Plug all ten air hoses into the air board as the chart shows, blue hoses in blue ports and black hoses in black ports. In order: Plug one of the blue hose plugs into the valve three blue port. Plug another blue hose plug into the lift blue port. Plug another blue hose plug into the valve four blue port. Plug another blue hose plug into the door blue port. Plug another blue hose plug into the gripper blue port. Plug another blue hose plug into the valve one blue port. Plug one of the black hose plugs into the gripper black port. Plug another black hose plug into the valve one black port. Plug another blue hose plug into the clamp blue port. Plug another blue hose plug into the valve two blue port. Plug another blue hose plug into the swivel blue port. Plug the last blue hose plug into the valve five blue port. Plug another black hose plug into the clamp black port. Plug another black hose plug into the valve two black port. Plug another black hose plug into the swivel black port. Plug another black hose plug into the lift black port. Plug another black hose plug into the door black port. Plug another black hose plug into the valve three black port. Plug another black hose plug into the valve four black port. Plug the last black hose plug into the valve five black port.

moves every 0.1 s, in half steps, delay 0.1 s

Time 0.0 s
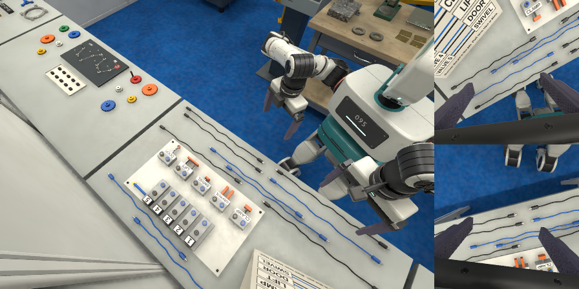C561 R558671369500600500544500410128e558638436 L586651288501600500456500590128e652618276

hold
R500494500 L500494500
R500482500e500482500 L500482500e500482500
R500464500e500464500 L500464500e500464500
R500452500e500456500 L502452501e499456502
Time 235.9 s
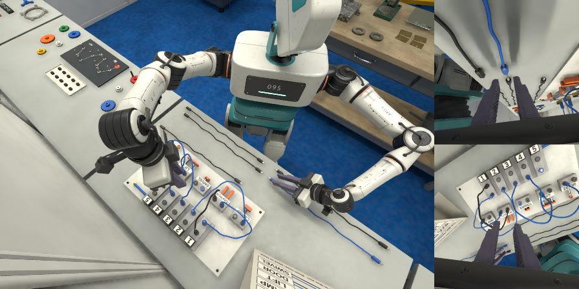C561 R479644305520598505476500597026e469609370 L565723334443564552432500427028e662656340

hold
hold
hold
L498504499
L496508503
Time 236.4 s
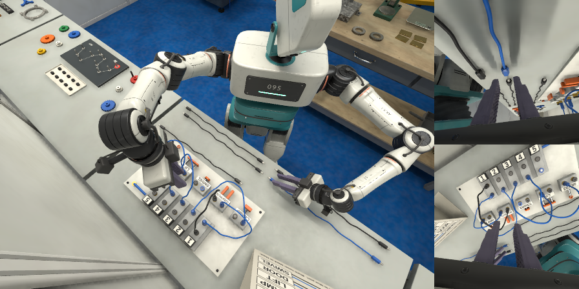C561 R479644305520598505476500597026e469609370 L565723334443564552432500426028e662656340

L495514506
L493518510
L491520509
L493518505
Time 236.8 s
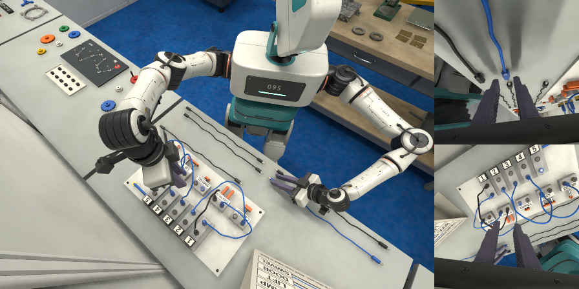C561 R479644305520598505476500597026e469609370 L564727336443564552432500426028e662658340

L496514503
L499512502
L500510500
L498506499
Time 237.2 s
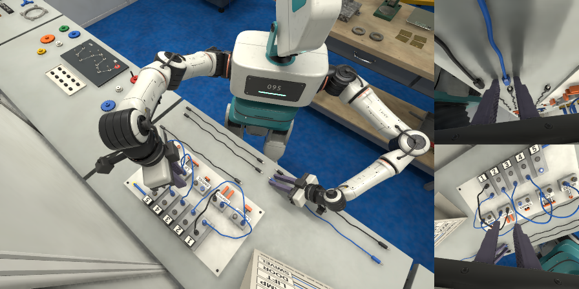C561 R479644305520598505476500597026e469609370 L563730336443564552432500426028e661660340

hold
hold
L500502500500500500472
hold
hold
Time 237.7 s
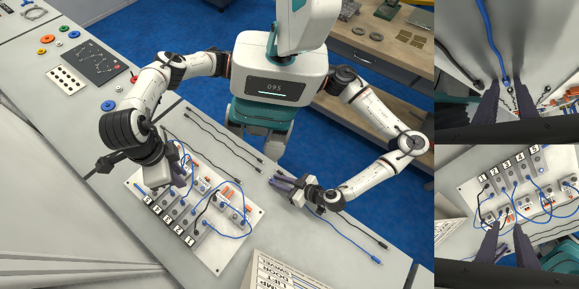C561 R479644305520598505476500597026e469609370 L563730336443564552432500426026e661660340

hold
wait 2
L497496501
L495488502e497486496
L488474507494504499500
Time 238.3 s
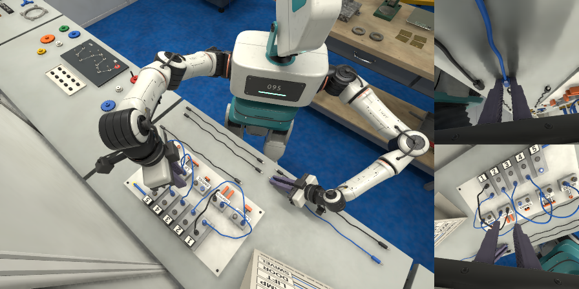C561 R479644305520598505476500597026e469609370 L563730336443564552432500426015e661660340

L480466515488510497500
L470460516483514494500
L460458518478518494500
L457462519475520492500
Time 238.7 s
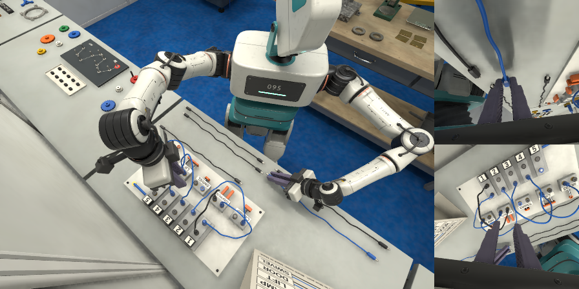C561 R479644305520598505476500597026e469609370 L558722339450571549426495433015e656651336

L457468519473520491500
L456472517475520492500
L458474513475520492500
L457474510472520493500
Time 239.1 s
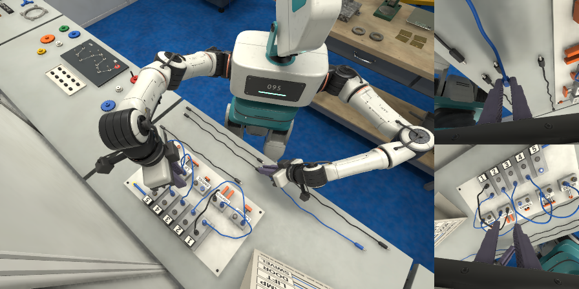C561 R479644305520598505476500597026e469609370 L549716343460582542417488445015e647644332

L458474509472520493500e435446491
L457476506474520494500
L458480504473522496500
L456482503473522496500
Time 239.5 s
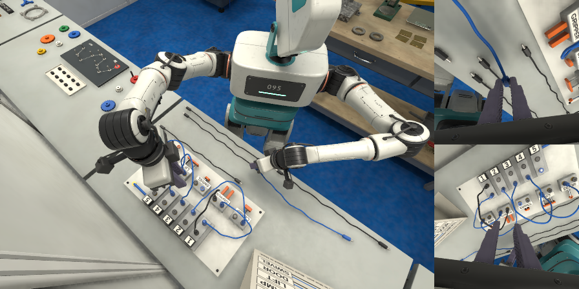C561 R479644305520598505476500597026e469609370 L538710345472592528408483464015e629631330

L456482503472520498500
L456484503472520498500
L457486501472520498500
L457488497471520499500
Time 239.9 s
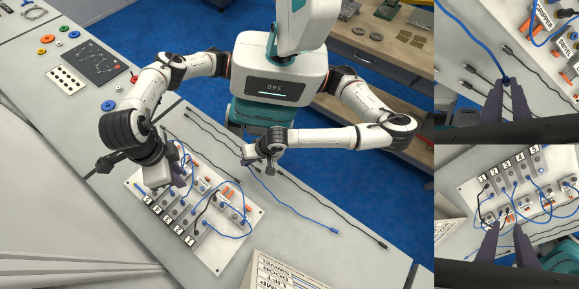C561 R479644305520598505476500597026e469609370 L530706345477596514404480481015e619625331

L458488495471520499500
L459490493470520501500
L460492492470522501500e452468521
L461492490472522502500
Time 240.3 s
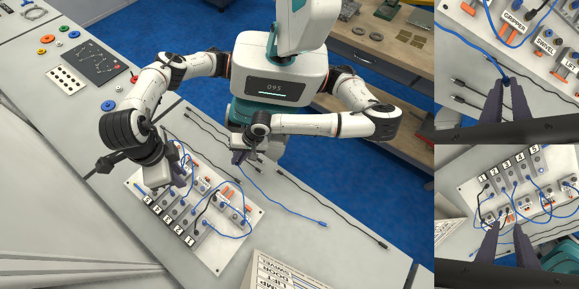C561 R479644305520598505476500597026e469609370 L520704344479597493402479504015e604616336

L461492490472520502500
L461496488472520502500
L461496483471522504500
L462500482473522505500
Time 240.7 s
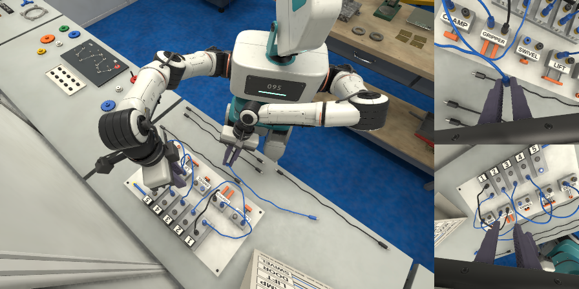C561 R479644305520598505476500597026e469609370 L511703342475594476405481524015e595613340

L461502479473522505500
L460504476473522505500
L459506474473522505500
L458512468473522505500
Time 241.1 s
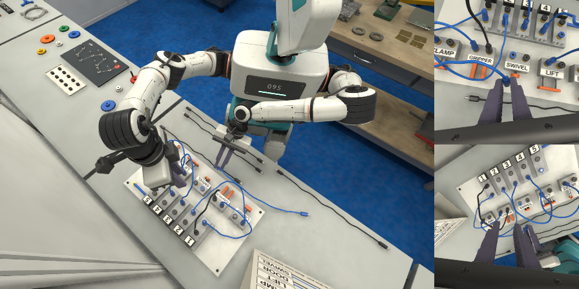C561 R479644305520598505476500597026e469609370 L503703337468588464410484541015e591612342

L458518464474520503500
L457524461478518500500
L459526460482516496500e469532500
L468524465485512495500e478544491
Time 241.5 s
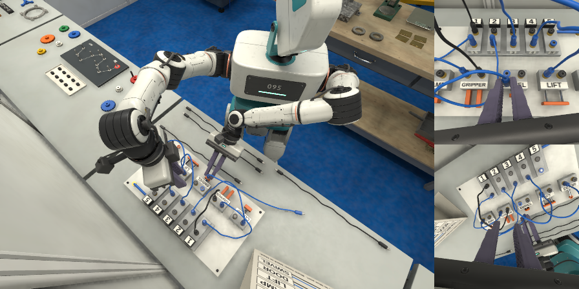C561 R479644305520598505476500597026e469609370 L494707329460579454418492557015e584615344

L478522472491506496500e487548485
L490516484496502498500e495536487
L495510496e500524491
L500504500498500499500
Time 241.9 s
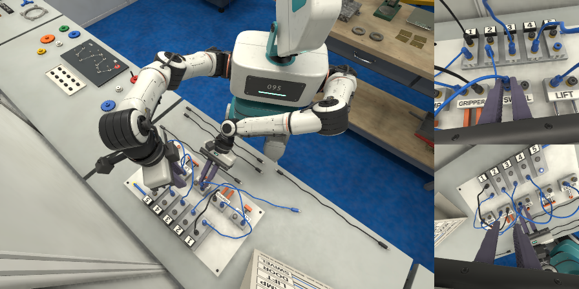C561 R479644305520598505476500597026e469609370 L488712323460577450422499562015e580626341

hold
hold
hold
L500502500
L500504500
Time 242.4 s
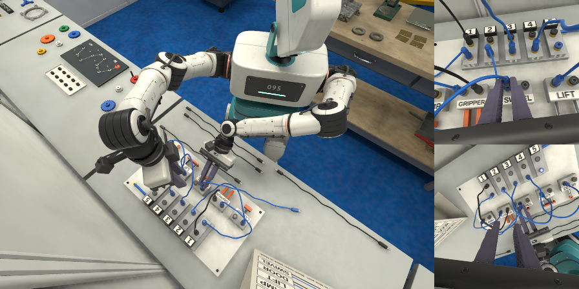C561 R479644305520598505476500597026e470609370 L488712323461577450422500562015e580626341

L500506500
L500506500
L498506499
L498506499
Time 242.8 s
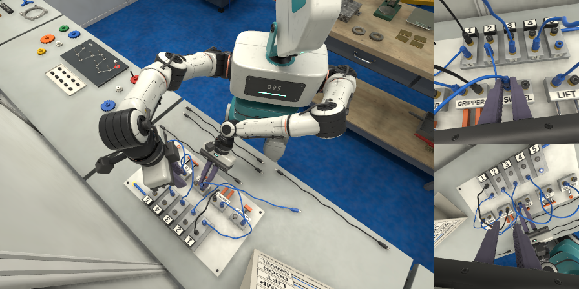C561 R479644305520598505476500597026e470609370 L488714323461577450422500562015e580626341

L500504500
L500504500
L500504500
L502506501
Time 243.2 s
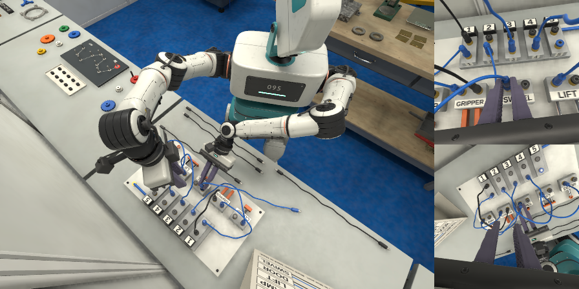C561 R479644305520598505476500597026e470609370 L488715323461577450422500562015e580627341

L502506501
L499506502
L499508502
L501508503e504516491
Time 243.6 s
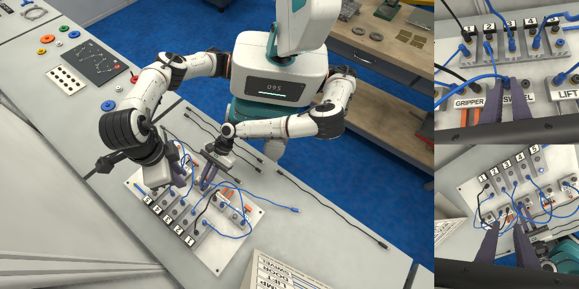C561 R479644305520598505476500597026e470609370 L488715323461577449421500562015e579627341

L501508503
hold
hold
hold
